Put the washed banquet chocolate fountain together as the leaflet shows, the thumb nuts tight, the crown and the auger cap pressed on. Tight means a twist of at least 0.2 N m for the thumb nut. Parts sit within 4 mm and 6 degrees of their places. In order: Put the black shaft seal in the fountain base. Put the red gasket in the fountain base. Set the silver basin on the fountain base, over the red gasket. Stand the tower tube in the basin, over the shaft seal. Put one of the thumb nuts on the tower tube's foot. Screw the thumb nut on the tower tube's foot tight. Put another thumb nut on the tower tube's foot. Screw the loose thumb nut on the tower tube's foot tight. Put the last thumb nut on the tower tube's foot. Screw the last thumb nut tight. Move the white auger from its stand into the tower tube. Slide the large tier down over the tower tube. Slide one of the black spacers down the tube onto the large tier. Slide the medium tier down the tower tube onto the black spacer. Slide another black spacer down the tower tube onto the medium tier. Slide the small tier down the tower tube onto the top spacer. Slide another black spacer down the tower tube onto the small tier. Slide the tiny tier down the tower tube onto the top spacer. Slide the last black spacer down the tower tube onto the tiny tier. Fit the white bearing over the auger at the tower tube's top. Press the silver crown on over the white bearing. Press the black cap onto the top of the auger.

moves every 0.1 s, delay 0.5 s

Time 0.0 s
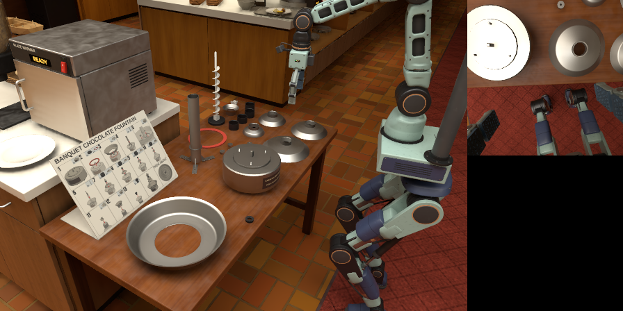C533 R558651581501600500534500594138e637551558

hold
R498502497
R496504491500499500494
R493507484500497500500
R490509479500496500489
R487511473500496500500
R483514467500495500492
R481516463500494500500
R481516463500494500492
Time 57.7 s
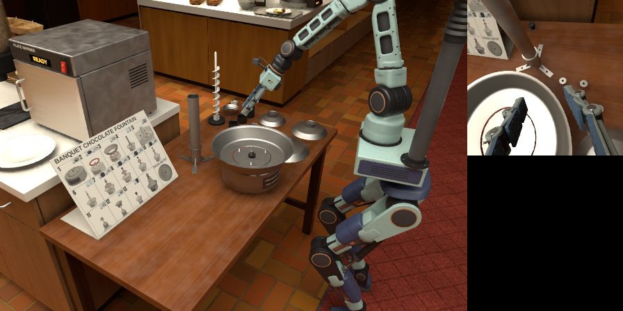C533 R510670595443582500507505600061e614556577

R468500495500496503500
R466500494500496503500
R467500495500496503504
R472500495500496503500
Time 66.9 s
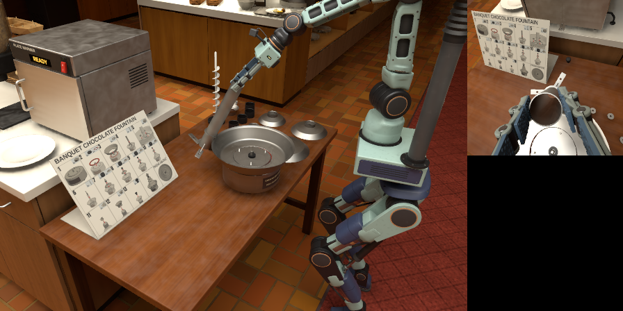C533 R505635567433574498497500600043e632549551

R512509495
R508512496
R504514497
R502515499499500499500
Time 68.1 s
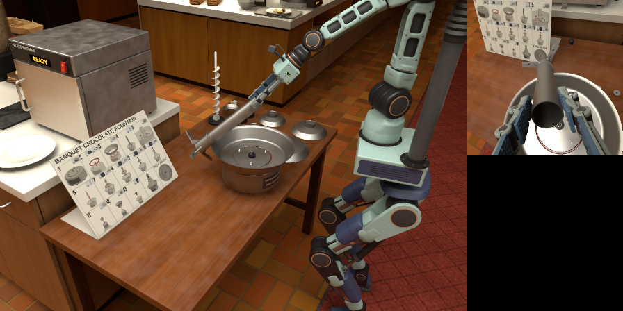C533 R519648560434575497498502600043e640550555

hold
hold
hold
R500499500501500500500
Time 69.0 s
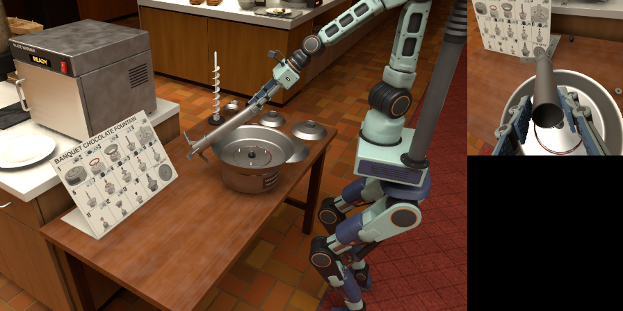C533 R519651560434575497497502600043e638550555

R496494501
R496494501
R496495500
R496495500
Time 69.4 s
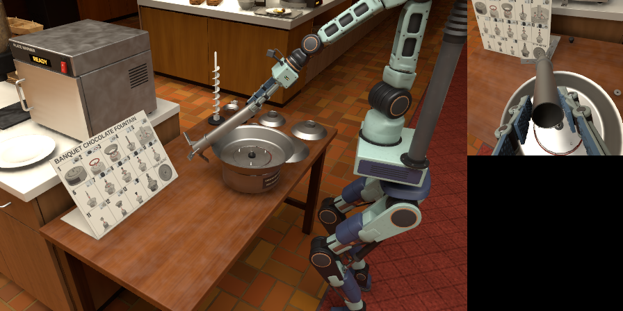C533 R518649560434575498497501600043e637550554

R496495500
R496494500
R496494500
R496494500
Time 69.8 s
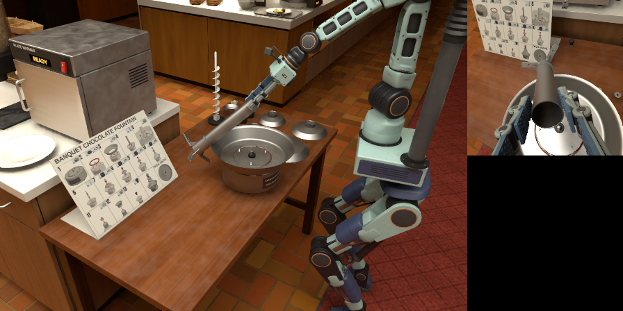C533 R516648560434575498497501600043e636550553

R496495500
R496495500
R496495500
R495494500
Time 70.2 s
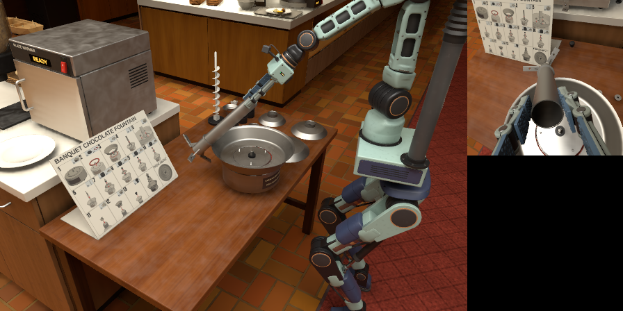C533 R513646560434575498497501600043e635549553

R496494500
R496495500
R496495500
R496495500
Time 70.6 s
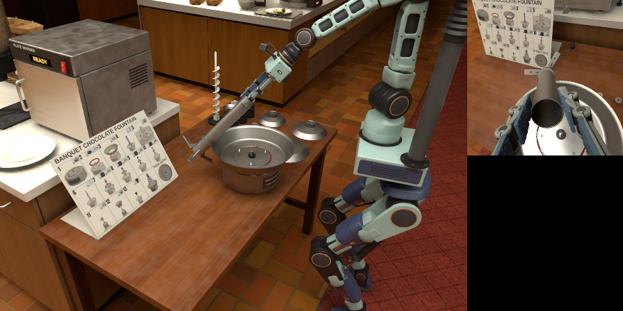C533 R511644560434575498497501600043e633549552

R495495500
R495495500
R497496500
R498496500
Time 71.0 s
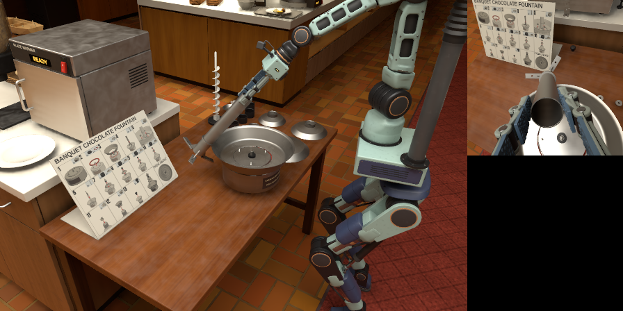C533 R509643560434575498497501600043e632549552

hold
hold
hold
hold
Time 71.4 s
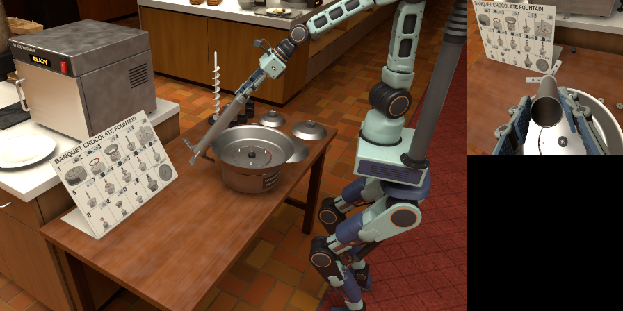C533 R506641560434575498497501600043e630549551

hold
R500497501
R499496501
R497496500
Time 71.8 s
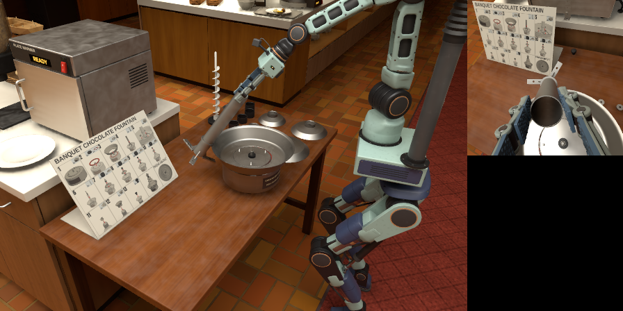C533 R506641560434575498497501600043e630549551

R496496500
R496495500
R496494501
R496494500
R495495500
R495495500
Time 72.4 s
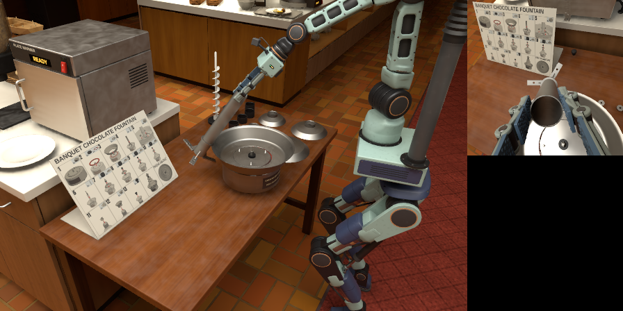C533 R504640560434575498497501600043e629550551

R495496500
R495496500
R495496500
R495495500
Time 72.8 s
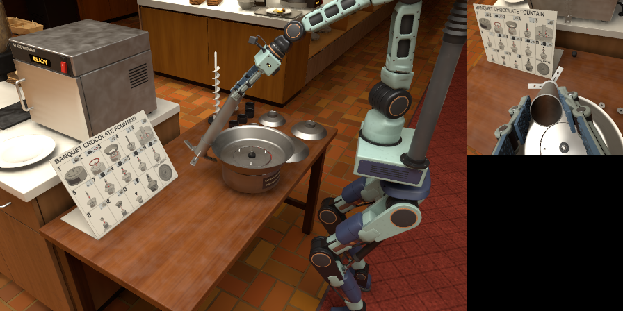C533 R502639560434575498497501600043e627550550

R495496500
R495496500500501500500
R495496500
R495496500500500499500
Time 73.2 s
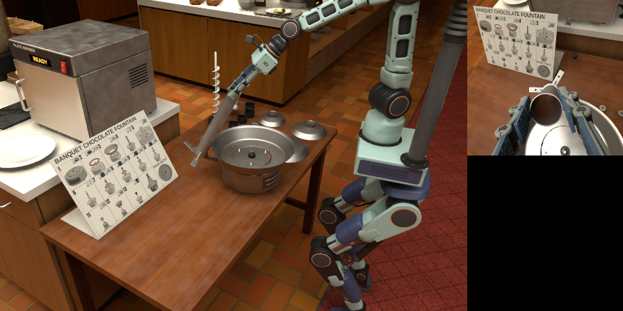C533 R499638560434575498497501600043e624550550

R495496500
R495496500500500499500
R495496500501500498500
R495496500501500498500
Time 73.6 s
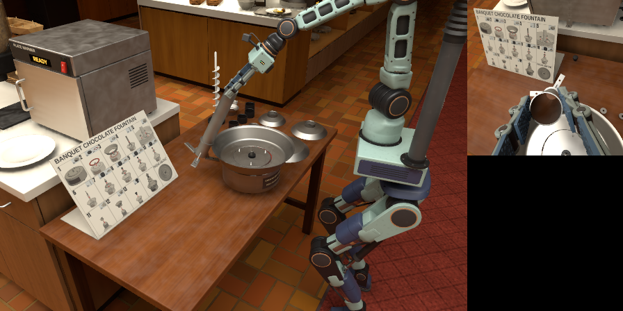C533 R496637560435576498498501600043e622550549

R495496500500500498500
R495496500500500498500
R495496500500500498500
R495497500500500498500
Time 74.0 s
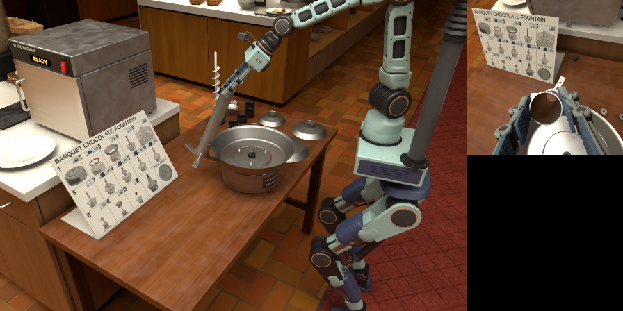C533 R494636560437577498498501600043e619551548

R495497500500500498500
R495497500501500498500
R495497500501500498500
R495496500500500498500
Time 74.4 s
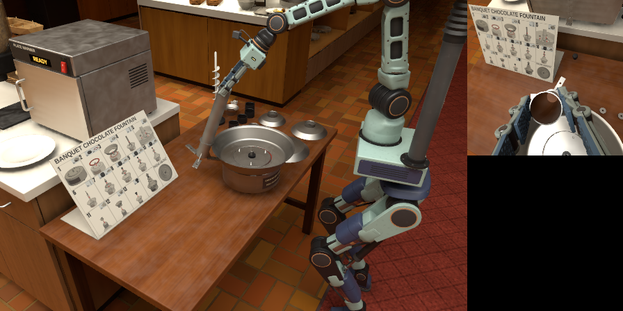C533 R491635560440580498498501600043e615551547

R495496500500500497500
R495497499
R494497500501500498500
R494497500501500498500
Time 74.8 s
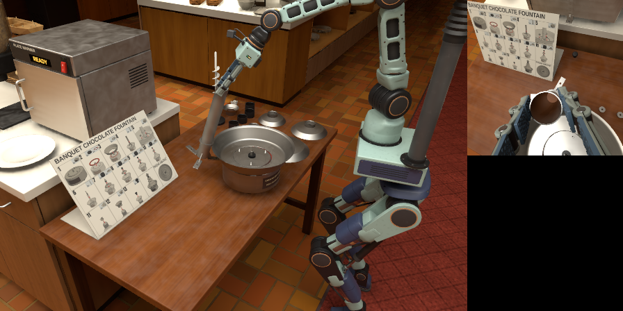C533 R488635560443582498498500600043e610552546

R494497500501501498500
R496497500
R498497500500500499500
hold
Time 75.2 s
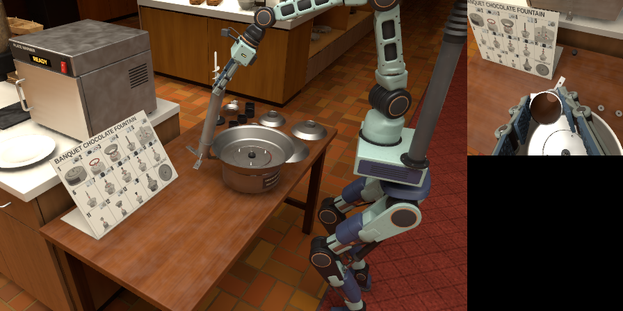C533 R486634560447585499498500600043e606554545

hold
R501498499
hold
hold
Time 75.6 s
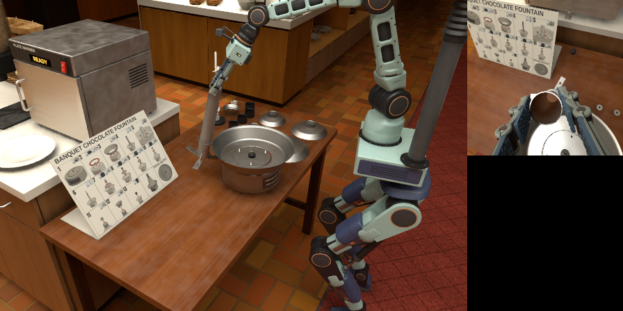C533 R483634560450586500498499600043e603555544

hold
R500498500
R498497500500500499500
R495498500500500498500
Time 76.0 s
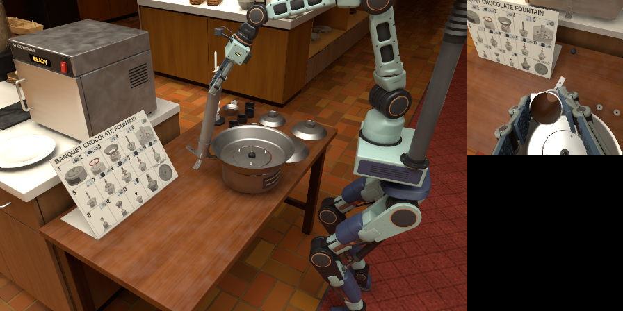C533 R483634560450587500498499600043e602555544

R494498500500500498500
R493498500500500498500
R493497499
R494497499499500499500
R494497499499500498500
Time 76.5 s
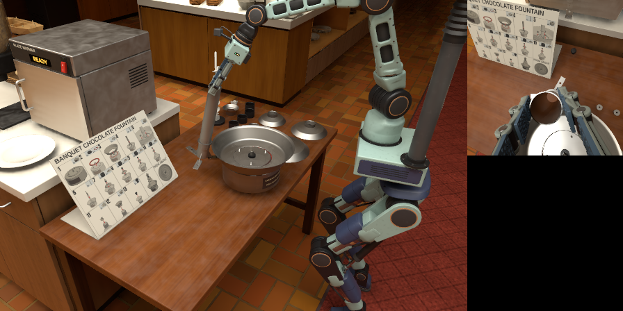C533 R482634560451587500498499600043e600556544

R493497500500500498500
R493498500501500498500
R493498500500500498500
R493498500500500498500
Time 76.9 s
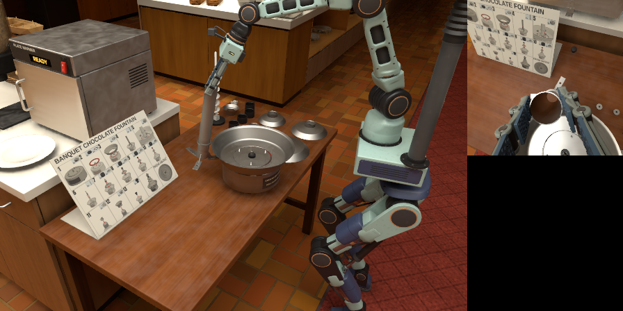C533 R478634560454589499498500600043e595558544

R493498500500500498500
R494498500500500498500
R494498500
R493498500500500498500
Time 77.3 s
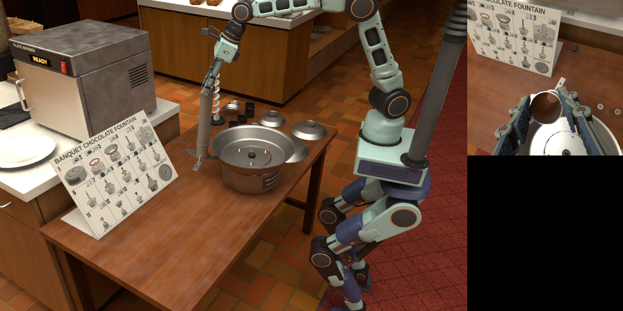C533 R475634559458591499498500600043e590561543

R493498500500500498500
R493499500500500498500
R494499499500500498500
R493498499501500498500
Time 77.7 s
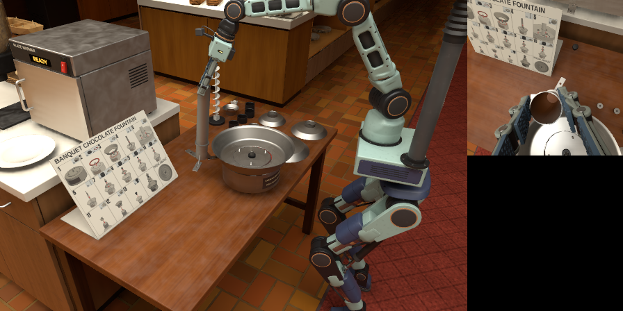C533 R472634559461592499498501600043e585564543

R493500500
R494500500500500499500
R495501500
R495502500500500499500
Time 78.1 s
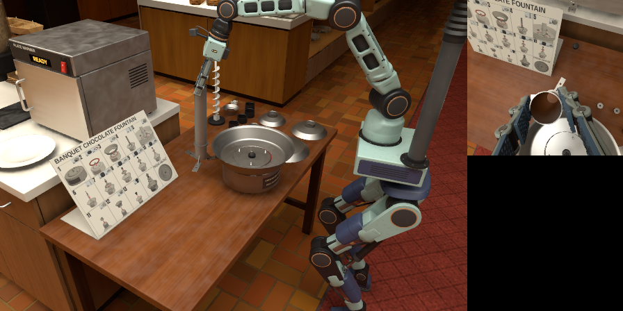C533 R469634559465594498498501600043e579568544

R496503500
R496503499
R496504500500500500500
R496503500
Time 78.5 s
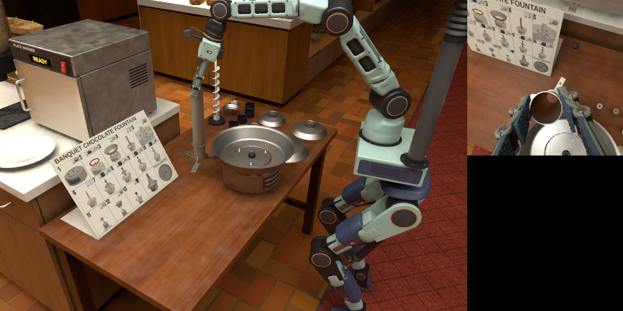C533 R465635559467594499498501600043e575571544

R496503500
R497504500500500500500
R498505500
R499504500
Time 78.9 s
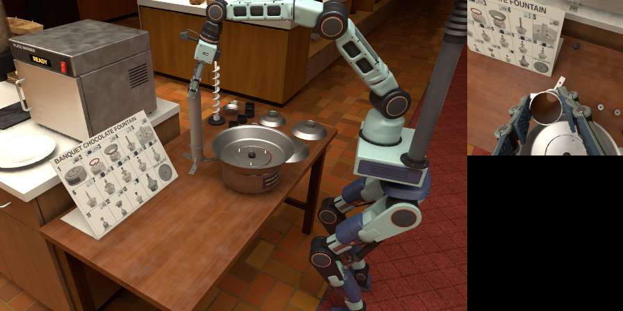C533 R463638559468595499498500600043e572574544

R500504500e496504496
R500505500500500499500
R500505499
R501505499
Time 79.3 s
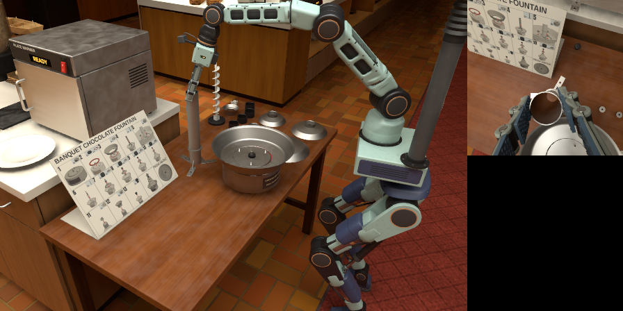C533 R461641559469595499498500600043e570575544

R501505500
R501505500
R500505500
R501505500
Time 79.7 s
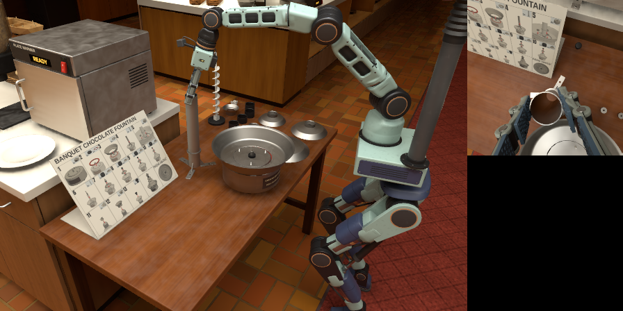C533 R461644559469595499498501600043e569577543

R501505500
R501504500
R500504500
R501505500
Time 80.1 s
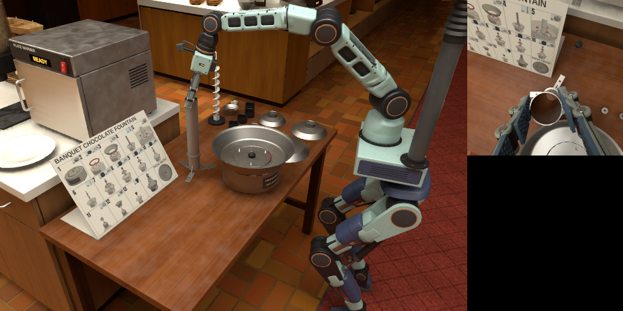C533 R460647559469595499498500600043e569577543

R501506500
R501505500
R500503500
R501501500
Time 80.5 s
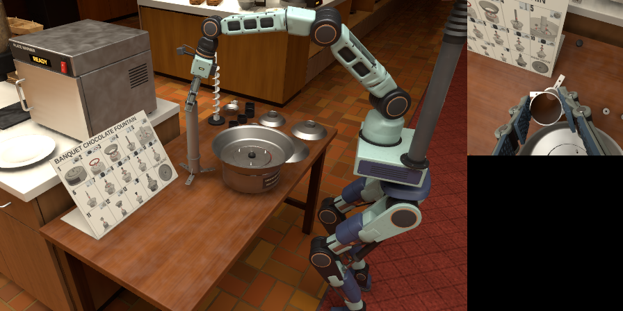C533 R460650559469595499498500600043e568578543

R501499500
R501498500
hold
hold
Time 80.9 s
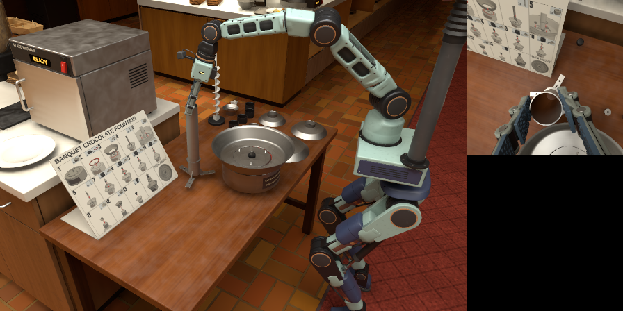C533 R460654559469595499498501600043e568578543

hold
hold
hold
R501497500
hold
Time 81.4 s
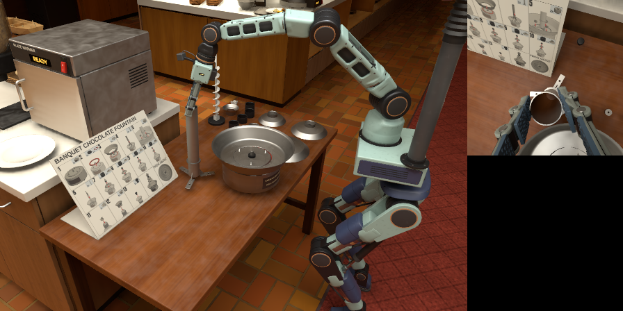C533 R460654559469595499498501600043e568578543

hold
R501498500
R501500500
R501501500
R501502500
R501502500
R501502500
R501502500
R501502500
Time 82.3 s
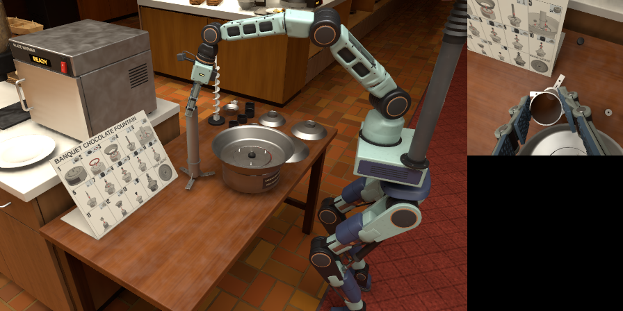C533 R460655559469595499498501600043e568578543

R501503500
R501498500
hold
hold
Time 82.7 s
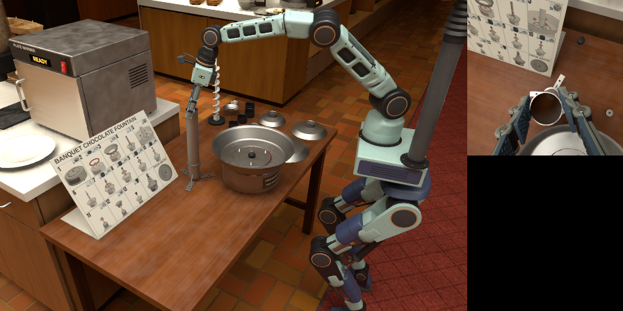C533 R460657559469595499498500600043e568578543

hold
hold
hold
R501499500
R501500500
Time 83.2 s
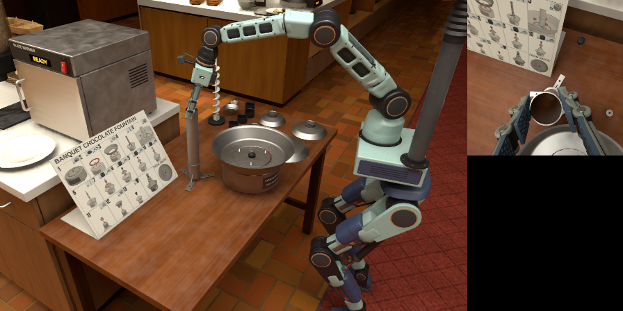C533 R460657559469595499498500600043e568578543

R501501500
R501502500
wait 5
R501503500
R501504500
R501505500
hold
R502506501
hold
hold
hold
hold
R502507500
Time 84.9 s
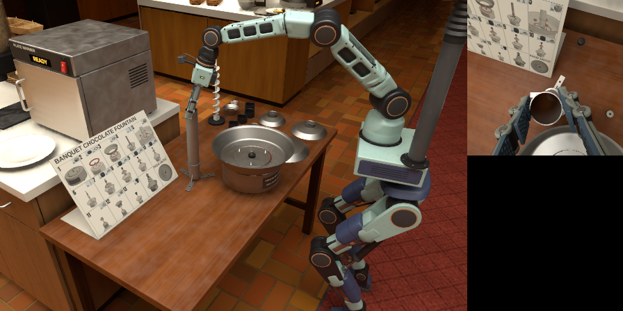C533 R460657559468595499498500600043e568578543

hold
R502509500
hold
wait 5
R503507500
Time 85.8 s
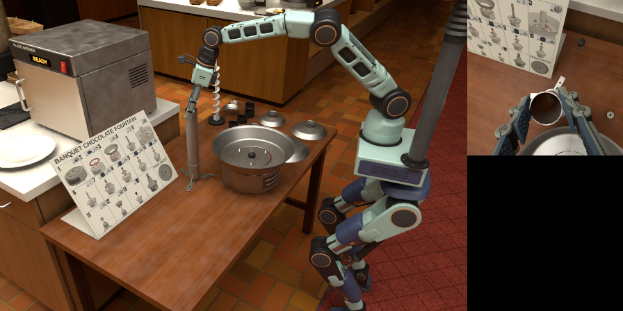C533 R460657559468595499498500600043e568578543

R502505500
R502502500
R502500501
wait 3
R500498500500500500500
hold
hold
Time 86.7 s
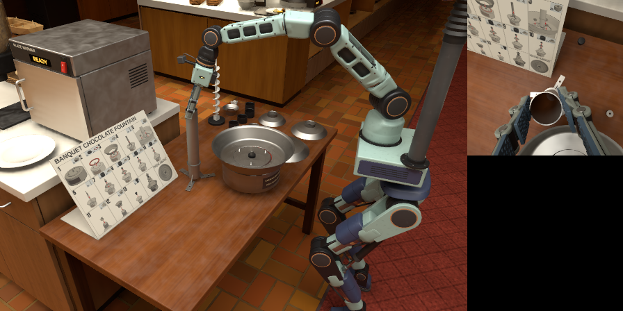C533 R460657559469595499498501600043e568578543

hold
hold
hold
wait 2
R501498500500500500515
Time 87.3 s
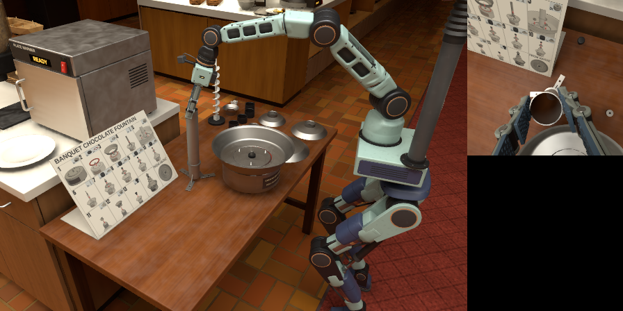C533 R460657559469595499498501600043e568578543

R501500500
R501501500
hold
hold
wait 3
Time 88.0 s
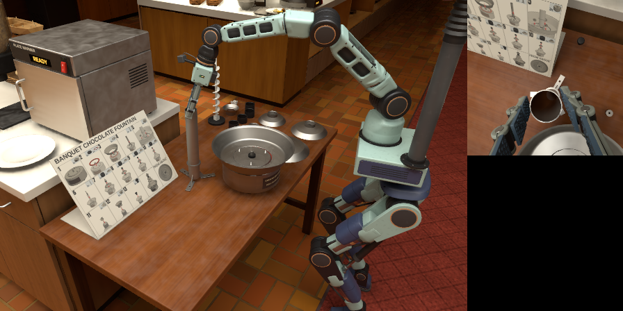C533 R461657559469595499498501600058e568578543

hold
R499501500
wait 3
R501504500500500499500
R501509500
R501512500500500498500
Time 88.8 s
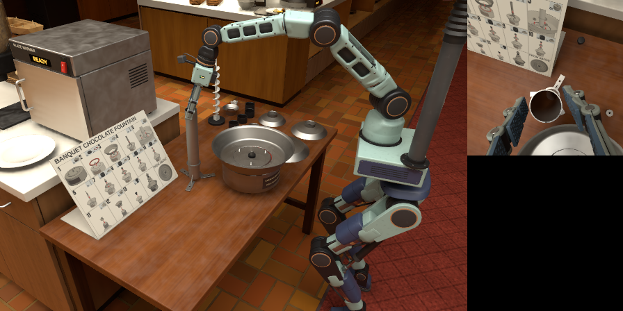C533 R460657559469595499498501600058e567579543

R501514500500500496500
R500514500501500496500
R500515500501500496500
R501514500500500496500
R501514501500500497500
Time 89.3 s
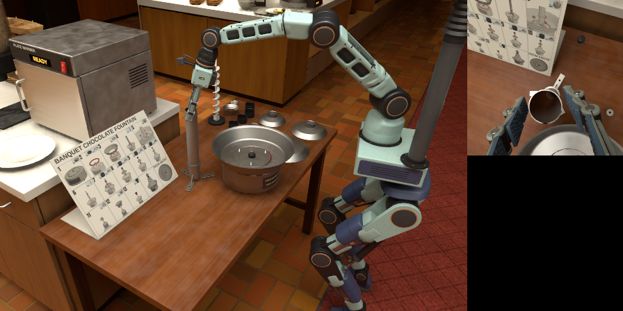C533 R461660559470595499498501600058e566580543

R500511501500500498500
R501507501500500498500
R501504501
hold
